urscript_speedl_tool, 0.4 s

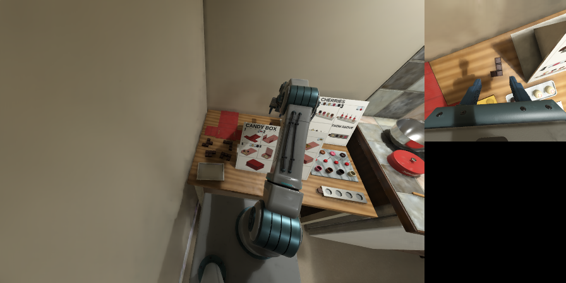R 425 663 715, 10 97 22, 90 0 -43, 57. Base. Head 8 54. Camera 815, 0 81 59, 100 0 0

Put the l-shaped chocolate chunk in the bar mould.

speedl(in_tool([0.007, 0.005, 0.025, 0.01, 0.02, -0.08]), a=5)
rq_move(115)
set_base([0.000, 0.000, 0.000])
set_head([0.00, 0.00])
